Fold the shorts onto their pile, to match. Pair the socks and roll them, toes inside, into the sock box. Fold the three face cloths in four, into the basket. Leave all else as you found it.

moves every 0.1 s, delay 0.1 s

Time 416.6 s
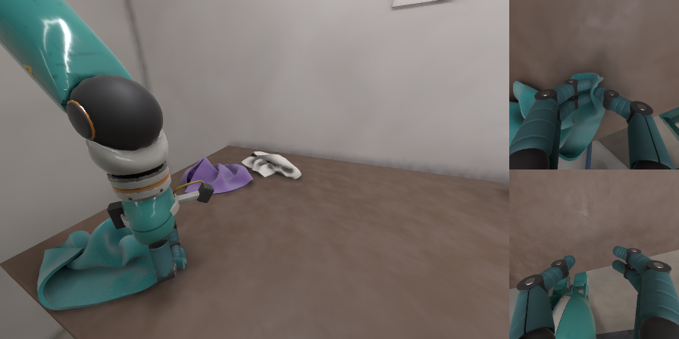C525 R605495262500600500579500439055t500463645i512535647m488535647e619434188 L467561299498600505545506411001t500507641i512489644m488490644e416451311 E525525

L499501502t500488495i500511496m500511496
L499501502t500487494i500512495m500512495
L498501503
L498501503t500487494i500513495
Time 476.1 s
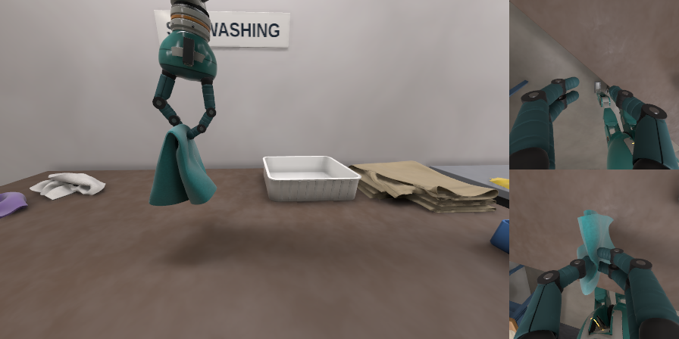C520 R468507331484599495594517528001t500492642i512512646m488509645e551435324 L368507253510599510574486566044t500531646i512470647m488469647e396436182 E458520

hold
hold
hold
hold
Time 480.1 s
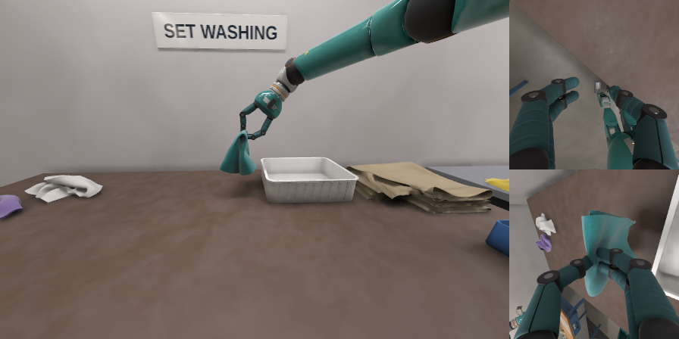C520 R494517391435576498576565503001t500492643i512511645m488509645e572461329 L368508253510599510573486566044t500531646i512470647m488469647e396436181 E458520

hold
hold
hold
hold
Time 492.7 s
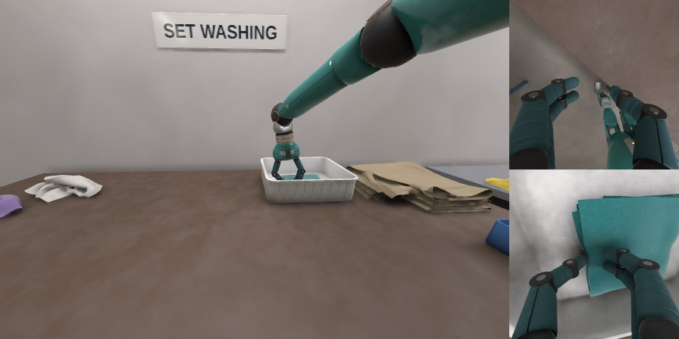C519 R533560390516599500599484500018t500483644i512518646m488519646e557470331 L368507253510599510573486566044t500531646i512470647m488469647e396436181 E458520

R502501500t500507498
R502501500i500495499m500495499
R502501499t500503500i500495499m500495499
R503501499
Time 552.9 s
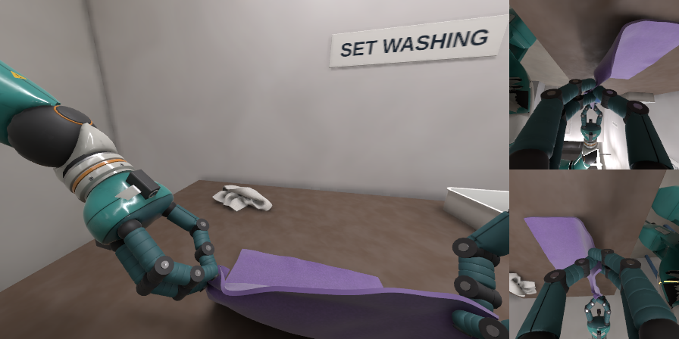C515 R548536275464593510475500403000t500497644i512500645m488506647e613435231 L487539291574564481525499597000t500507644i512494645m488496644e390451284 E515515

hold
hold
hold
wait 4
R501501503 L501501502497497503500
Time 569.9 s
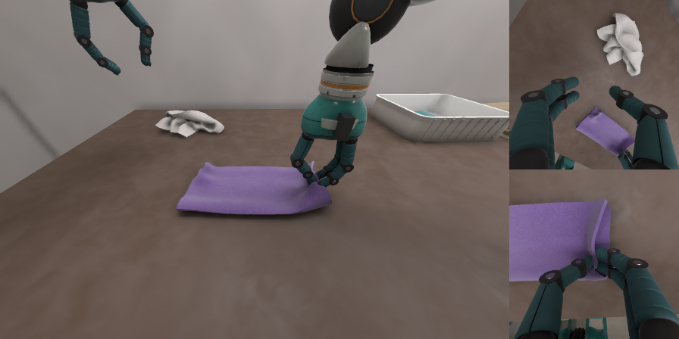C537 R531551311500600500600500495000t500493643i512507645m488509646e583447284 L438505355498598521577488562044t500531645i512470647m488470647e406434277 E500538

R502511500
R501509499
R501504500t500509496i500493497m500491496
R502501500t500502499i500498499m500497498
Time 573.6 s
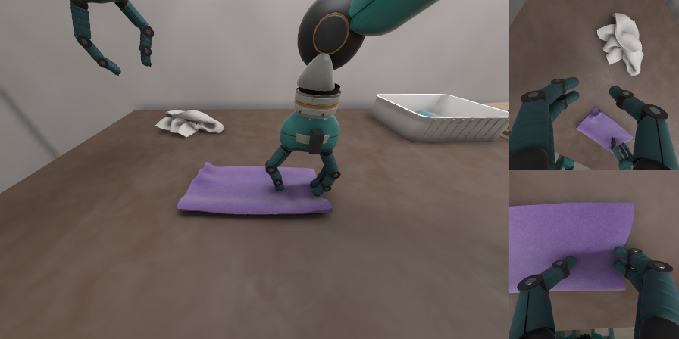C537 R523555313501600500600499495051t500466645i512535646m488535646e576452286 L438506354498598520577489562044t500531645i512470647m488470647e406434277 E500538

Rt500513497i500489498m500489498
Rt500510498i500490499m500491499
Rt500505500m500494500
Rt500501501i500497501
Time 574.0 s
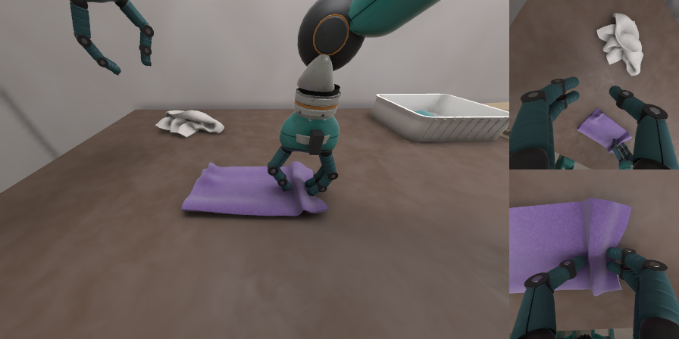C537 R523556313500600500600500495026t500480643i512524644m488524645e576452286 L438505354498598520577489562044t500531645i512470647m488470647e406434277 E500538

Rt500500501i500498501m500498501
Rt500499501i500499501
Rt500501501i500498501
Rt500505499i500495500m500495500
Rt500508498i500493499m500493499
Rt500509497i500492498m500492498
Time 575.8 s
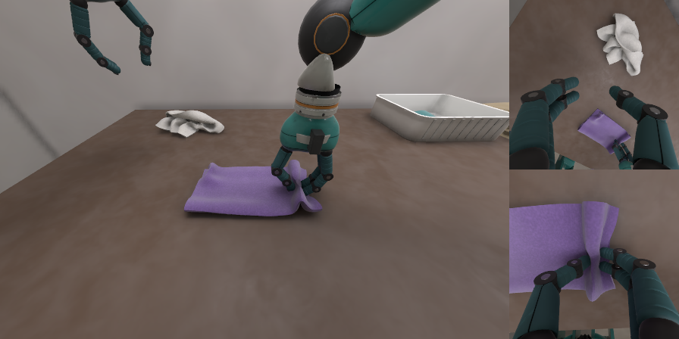C537 R523555313500600500600500495010t500488644i512516646m488514645e576452286 L438505354498598520577488562044t500531645i512470647m488470647e406434277 E500538

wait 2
R498499500i500491497m500492498
R496494500
R493486500i500491497
R490478500t500509496m500492497e495485499
R488472500e495481498
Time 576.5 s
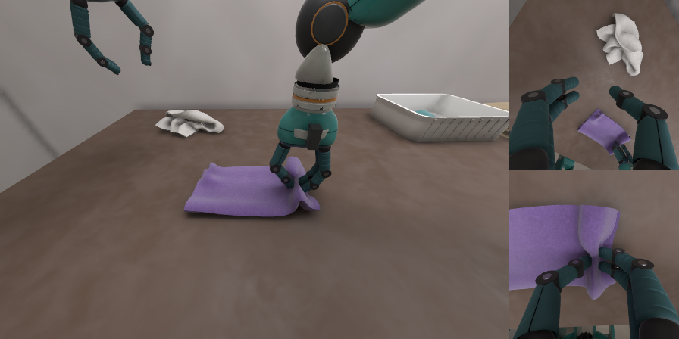C537 R521551313500600500600500495007t500489644i512513645m488513646e575448286 L438505354498598520577488562044t500531645i512470647m488470647e406434277 E500538

R488470500i500492497e496482497
R489469501e497483497
R491470501e497484496
R492472500499501500500
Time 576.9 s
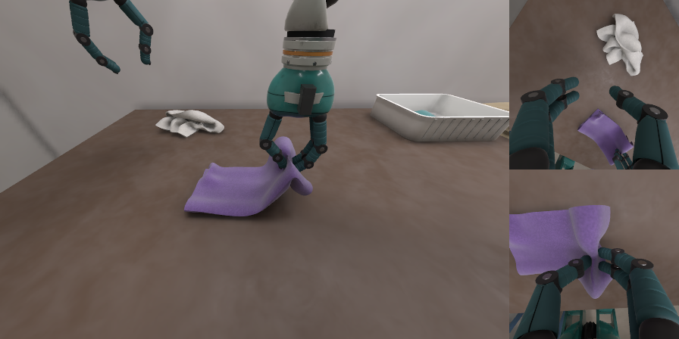C537 R516538313500600501600500495006t500489643i512513645m488513646e574440285 L438505354498598521577488562044t500531645i512470647m488470647e406434277 E500538

R493471501
R494471501500502500500
R494470502500503500500
R494468502
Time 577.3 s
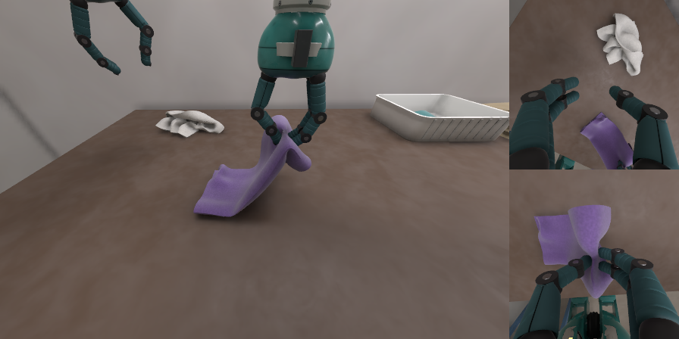C537 R513525314500600500600500493006t500489643i512513645m488513646e574434282 L438506354498598520577489562044t500531645i512470647m488470647e406434277 E500538

R495469501499502500500
R495469501500502500500
R496470501500503499500
R497471501
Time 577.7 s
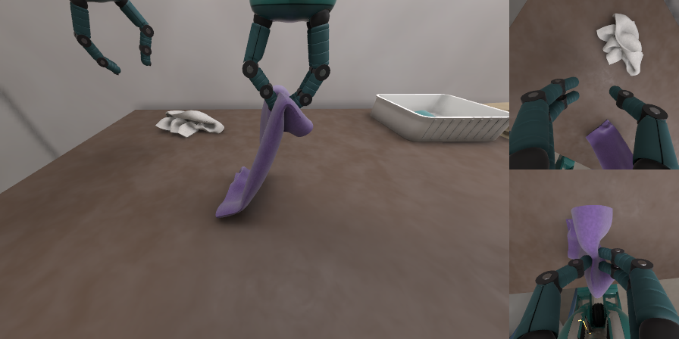C537 R511512314500600500599500490006t500489643i512513645m488513646e573428280 L438506354498598520577488562044t500531645i512470647m488470647e406434277 E500538

R499472501500503500500e499485494
R502473501500505500500e502484492
R506473501500508500500 L500500500
R510471501500509500500
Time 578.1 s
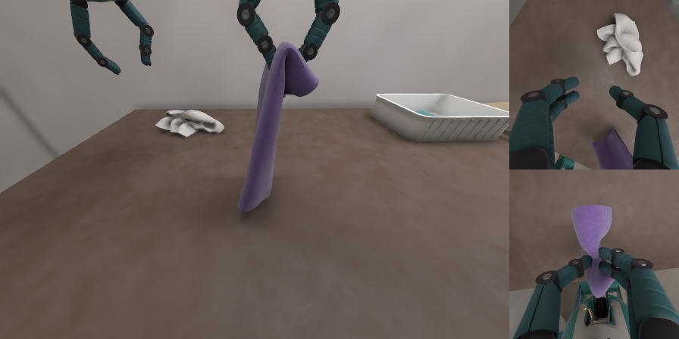C537 R511499314500600500599500483006t500489643i512513645m488513646e574421277 L438505354498598520577489562044t500531645i512470647m488470647e406433277 E500538

R514473501499509500500
R517473501499509500500
R518474501500510500500
R517477501500510499500
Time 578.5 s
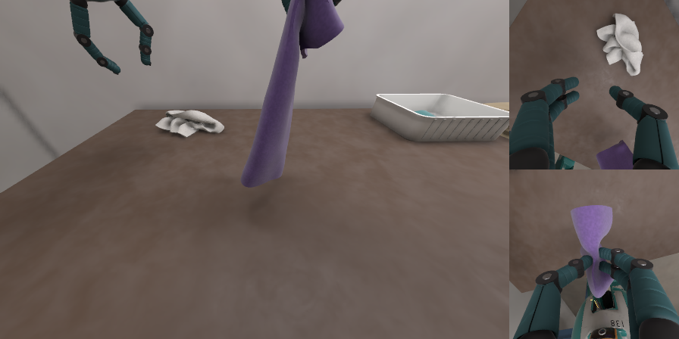C537 R517487315499600500595500470006t500489643i512512645m488513646e580416272 L438505354498598520577488562044t500531645i512470647m488470647e406434277 E500538

R516481501500509499500
R512486501500509500500
R508491501500509500500
R504496501
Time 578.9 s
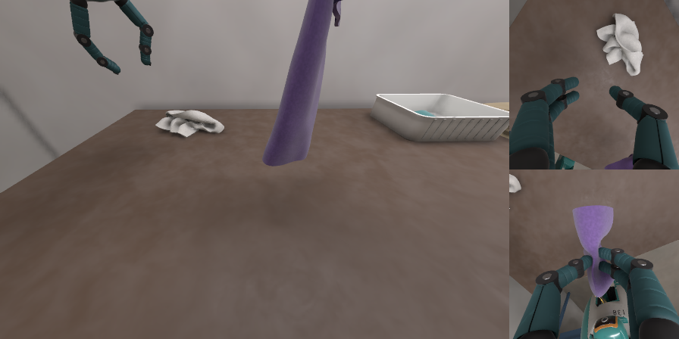C537 R523480315500600500590500456006t500489643i512512645m488513646e583414269 L438505354498598521577488562044t500531645i512470647m488470647e406434277 E500538

hold
hold
hold
R500500500500501500500
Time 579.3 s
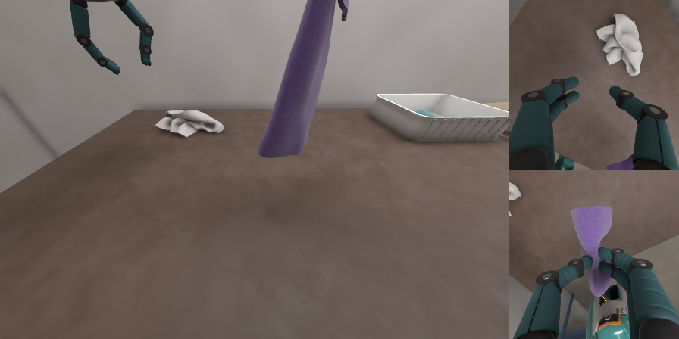C537 R524479315500600500589500454006t500489643i512512645m488513646e583414269 L438505354498598520577489562044t500531645i512470647m488470647e406434277 E500538

hold
hold
hold
hold
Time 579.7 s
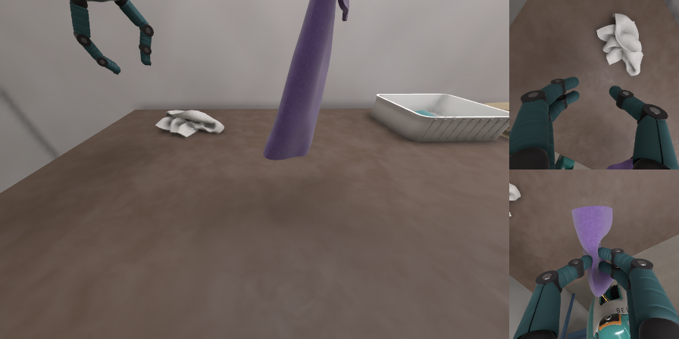C537 R524479315500600500588500453006t500489643i512512645m488513646e583414269 L438505354498598520577488562044t500531645i512470647m488470647e406434277 E500538

hold
B500499501
B499497503
B498494505
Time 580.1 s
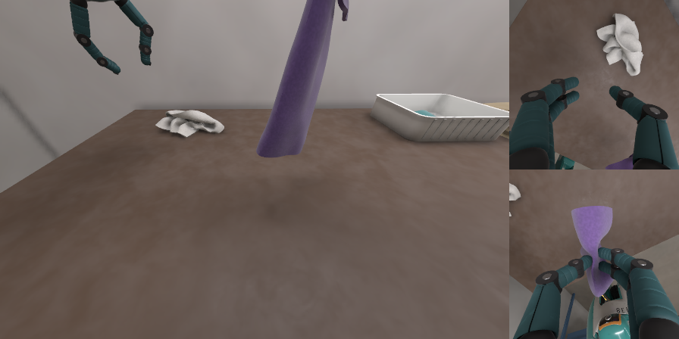C537 R524479315500600500589500453006t500489643i512512645m488513646e583414269 L438505354498598520577488562044t500531645i512470647m488470647e406434277 E500538

B497490508
B496487510
B495485513
B494483515
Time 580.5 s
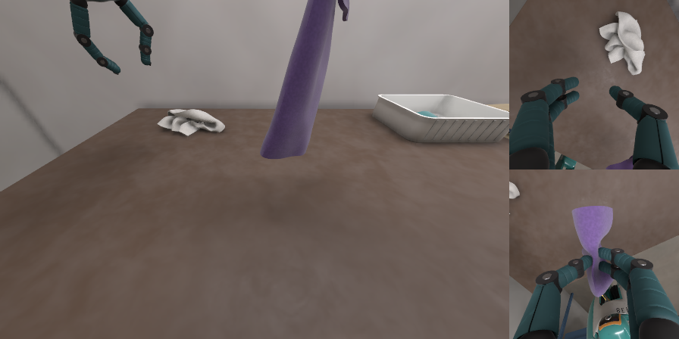C537 R524479315500600500589500453006t500489643i512512645m488513646e583414269 L438505354498598520577488562044t500531645i512470647m488470647e406434276 E500538

B493480517
B493477519
B492475522
B492473523
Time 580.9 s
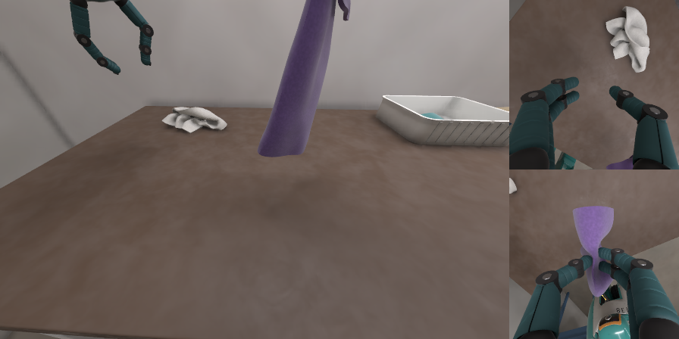C537 R524479315500600500588500453006t500489643i512512645m488513646e584414270 L438505355498598521577488562044t500531645i512470647m488470647e407434276 E500538

B491470525
B490468527
B490467528
B490465529
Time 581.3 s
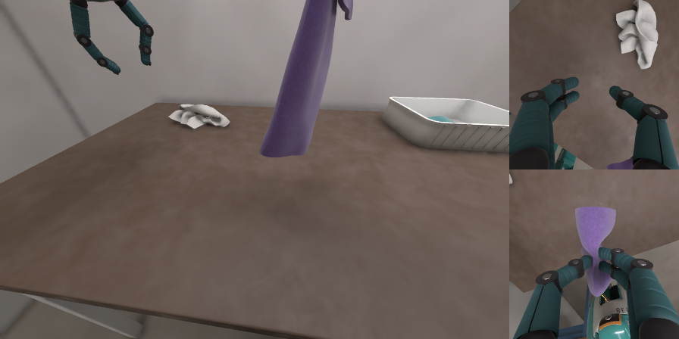C537 R524479315500600500588500453006t500489643i512512645m488513646e584414270 L438505354498598520577488562044t500531645i512470647m488470647e407434275 E500538

B489463531
B488462532
B488462533
B488461534
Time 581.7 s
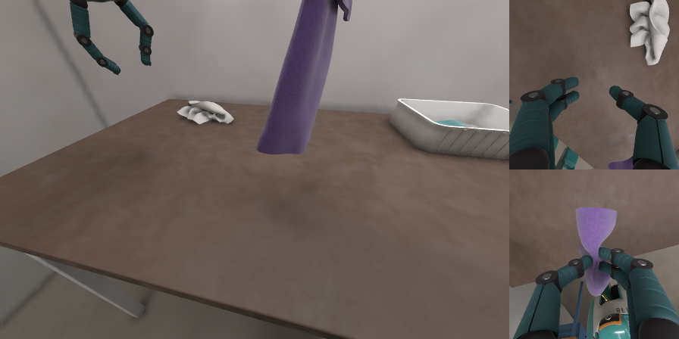C537 R524479315500600500588500453006t500489643i512512645m488513646e584414270 L438505354498598520577488562044t500531645i512470647m488470647e407434275 E500538

B488460534
B488460534
B488459534
B488459534
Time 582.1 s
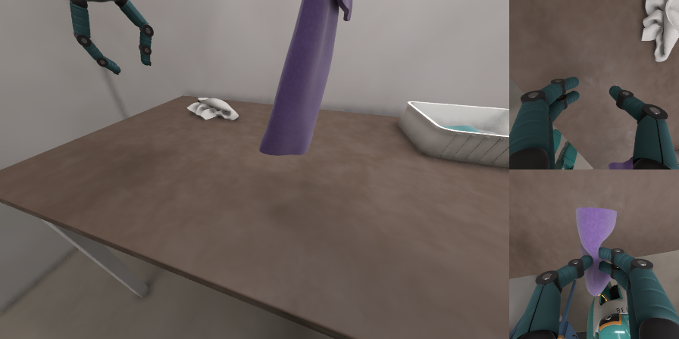C537 R524479315500600500588500453006t500489643i512512645m488513646e584414270 L438505354498598521577488562044t500531645i512470647m488470647e407434275 E500538

B488460534
B488461534
R499500500500499500500 B489461533
B489462532
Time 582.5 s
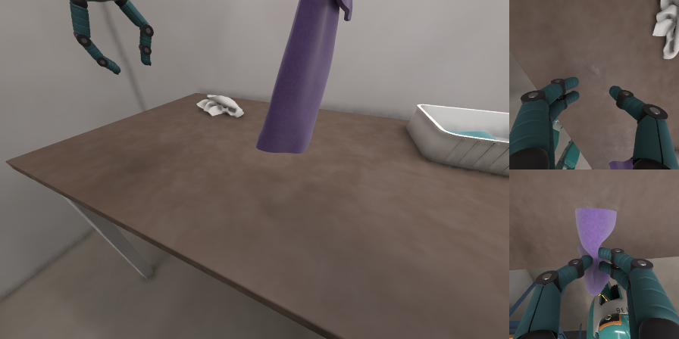C537 R524479315500600500588500453006t500489643i512512645m488513646e584414270 L438505354498598521577488562044t500531645i512470647m488470647e407434275 E500538

B489464531
B489465530
B490467528
B490469527
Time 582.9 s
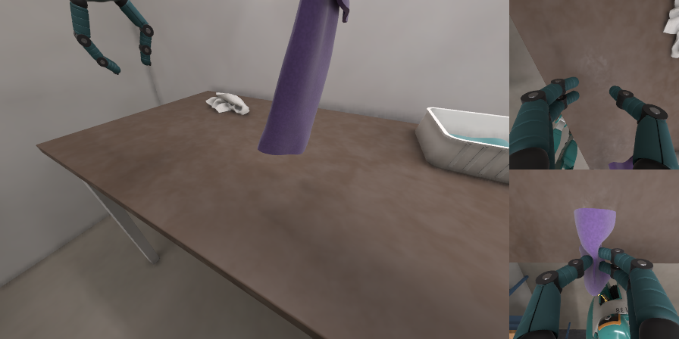C537 R524479315500600500589500454006t500489643i512512645m488513646e584414270 L438505354498598521577488562044t500531645i512470647m488470647e407434276 E500538

B491470525
B492472523
B492475521
B493478520
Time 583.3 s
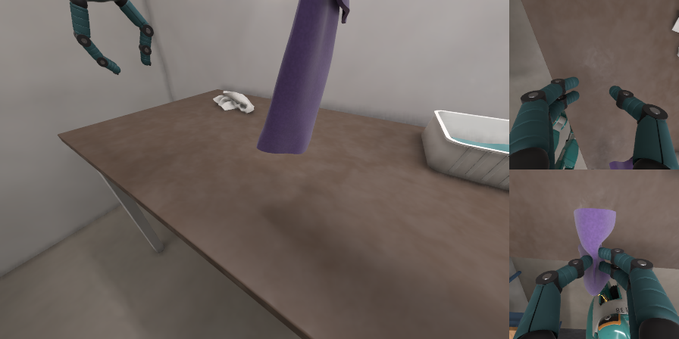C537 R524479315500600500589500454006t500489643i512512645m488513646e583414270 L438505354498598521577488562044t500531645i512470647m488470647e406434276 E500538

B493480518
B494482515
B495485512
B496488510
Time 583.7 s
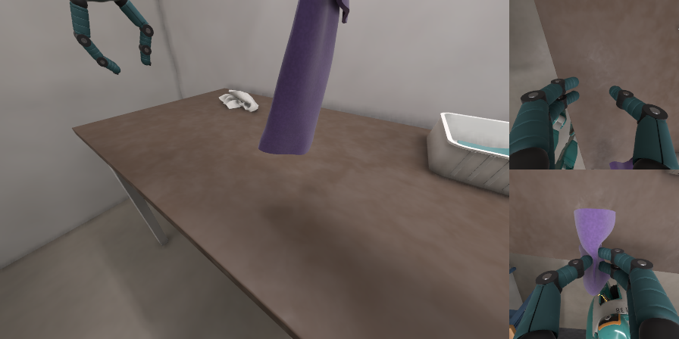C537 R524479315500600500589500454006t500489643i512512645m488513645e583414270 L438505355498598521577488562044t500531645i512470647m488470647e406434277 E500538

B497491508
B498494506
hold
hold
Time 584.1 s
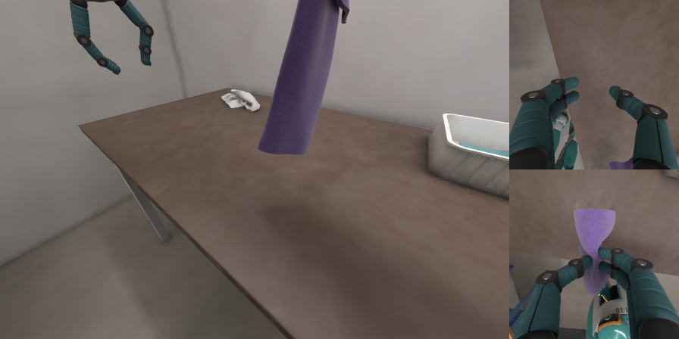C537 R524479315500600500589500454006t500489643i512512645m488513645e583414269 L438505354498598521577488562044t500531645i512470647m488470647e406434277 E500538

hold
hold
hold
hold
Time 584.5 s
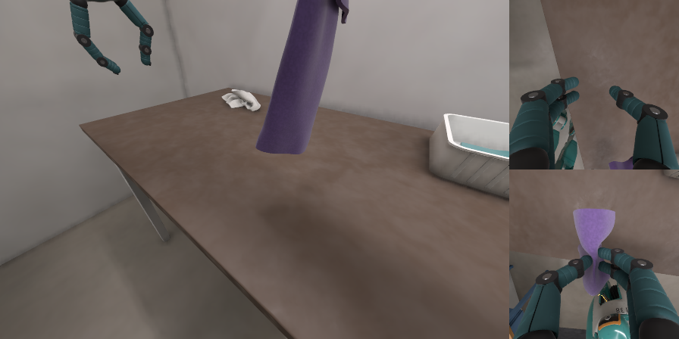C537 R524479315500600500589500454006t500489643i512512645m488513645e583414269 L438505354498598520577488562044t500531645i512470647m488470647e406434277 E500538

E498500
E484494
E456482
E422467
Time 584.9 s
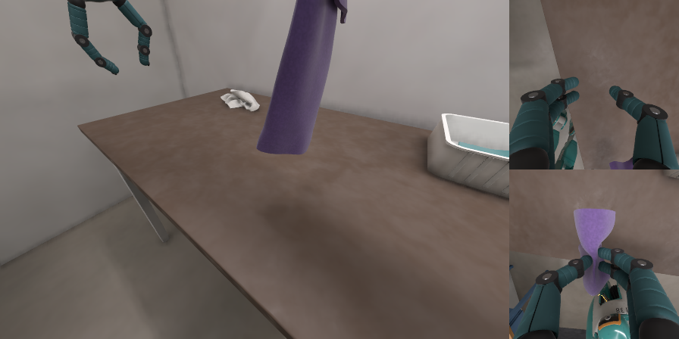C537 R521479316500600500590500457006t500489643i512512645m488513645e582414272 L434506352497598520575488565044t500531645i512470647m488470647e404434274 E498537

E394454
E380448
E385451
E407461
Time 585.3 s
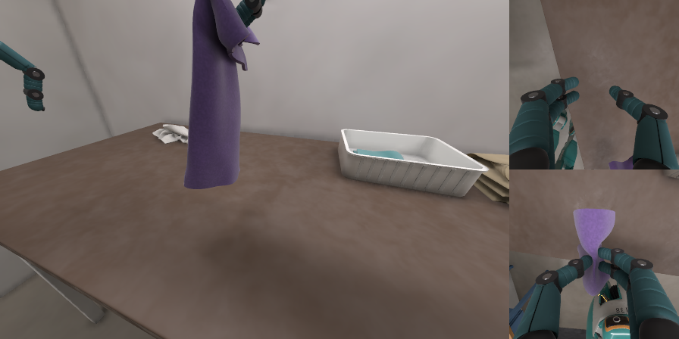C526 R482483314500600500600500499006t500489643i512512645m488513645e555418301 L388510311489598517540488591044t500531645i512470647m488470647e394438227 E473526

E442475
hold
hold
hold
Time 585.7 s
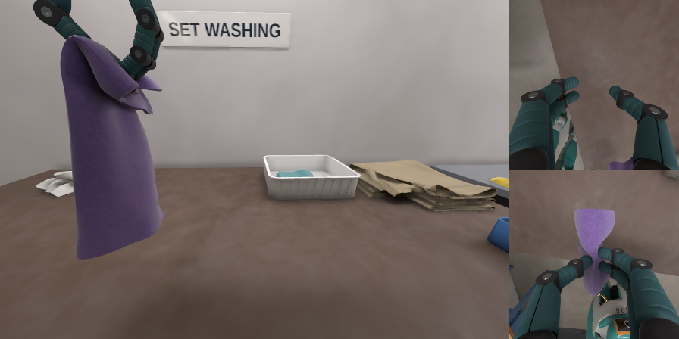C520 R460486306500600500597500525006t500489643i512512645m488513645e535421312 L370512278485598514516488598044t500531645i512470647m488470647e398441199 E458520

hold
hold
hold
hold
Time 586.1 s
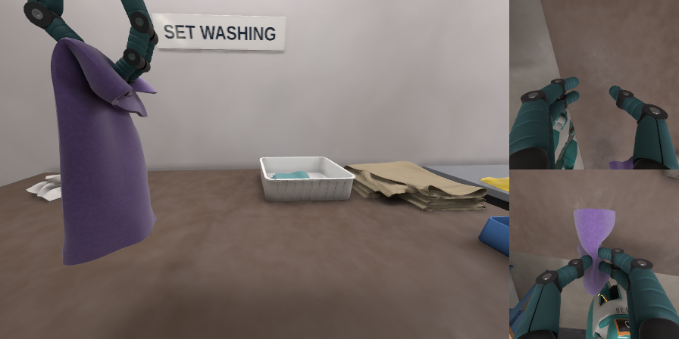C519 R460486306500600500597500526006t500489643i512512645m488513645e534421312 L370512277485598514515488598044t500531645i512470647m488470647e398441198 E458520

hold
hold
hold
hold
hold
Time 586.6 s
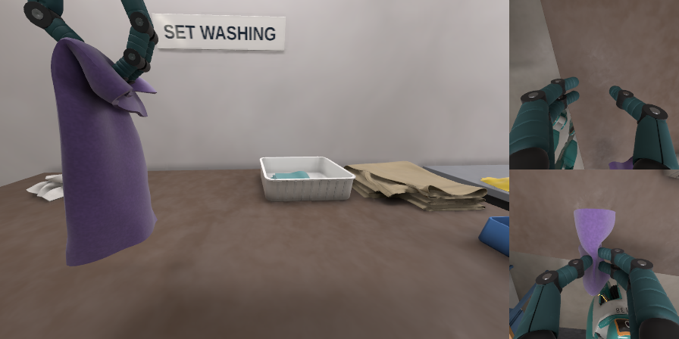C519 R460486306500600500597500526006t500489643i512512645m488513645e534421312 L370512277485598514515488598044t500531645i512470647m488470647e398441198 E458520

hold
hold
hold
hold
hold
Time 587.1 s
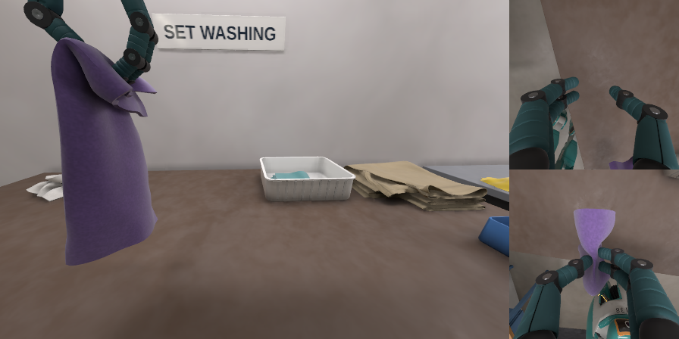C519 R460486306500600500597500526006t500489643i512512645m488513645e534421312 L370512277485598514515488598044t500531645i512470647m488470647e398441198 E458520

hold
R502500502500501500500
R505500505500502500500
R510500509500502500500
R515500513500502500500
R520500517500502500500
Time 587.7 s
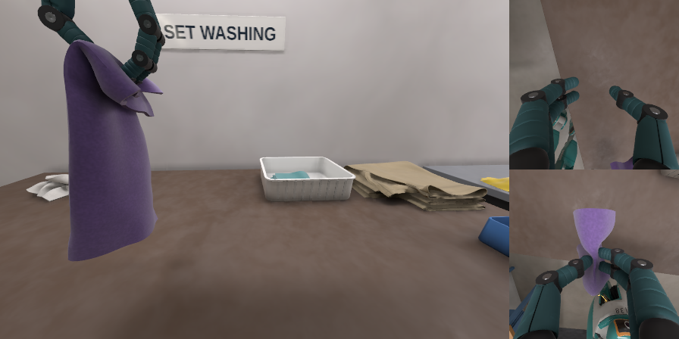C519 R463486309500600500597500523006t500489643i512512645m488513645e538421314 L370512277485598514515488598044t500531645i512470647m488470647e398441198 E458520

R523500521500502500500
R526501524500502500500
R529501526500502500500
R531500528500502500500e530502505
